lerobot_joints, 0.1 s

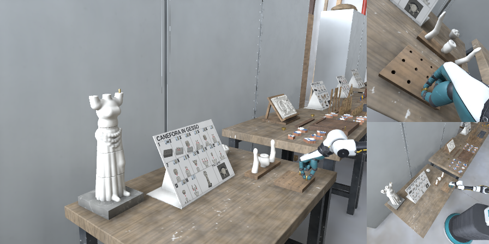R joints -12 41 98 20 -49 34, 394 -473 36, 0 1 -100, 94 -35 0, 0, tips 15 36 124, 17 54 125, 7 44 69, -10 40 61, -21 40 55. Torso joints 358. Base. Camera 525 933 585, 31 -92 -22, -95 -32 1
{"j1.pos": -12.5, "j2.pos": 41.0, "j3.pos": 97.7, "j4.pos": 20.2, "j5.pos": -49.1, "j6.pos": 34.2, "grip.pos": 0, "thumb_x.pos": 15.1, "thumb_y.pos": 35.9, "thumb_z.pos": 123.9, "index_x.pos": 16.8, "index_y.pos": 54.0, "index_z.pos": 125.1, "middle_x.pos": 6.7, "middle_y.pos": 44.1, "middle_z.pos": 69.4, "ring_x.pos": -9.7, "ring_y.pos": 40.2, "ring_z.pos": 61.5, "little_x.pos": -20.8, "little_y.pos": 39.6, "little_z.pos": 55.3, "t1.pos": 357.7, "forward.pos": 0.0, "left.pos": 0.0, "turn_left.pos": 0.0}

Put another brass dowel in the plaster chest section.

{"j1.pos": -13.1, "j2.pos": 42.4, "j3.pos": 99.2, "j4.pos": 20.7, "j5.pos": -49.9, "j6.pos": 35.4, "grip.pos": 0, "thumb_x.pos": 16.0, "thumb_y.pos": 45.0, "thumb_z.pos": 120.9, "index_x.pos": 18.1, "index_y.pos": 45.5, "index_z.pos": 121.8, "middle_x.pos": 6.7, "middle_y.pos": 44.1, "middle_z.pos": 66.4, "ring_x.pos": -9.7, "ring_y.pos": 40.2, "ring_z.pos": 58.6, "little_x.pos": -20.1, "little_y.pos": 40.1, "little_z.pos": 54.2, "t1.pos": 357.7, "forward.pos": -0.2, "left.pos": 0.1, "turn_left.pos": 0.0}
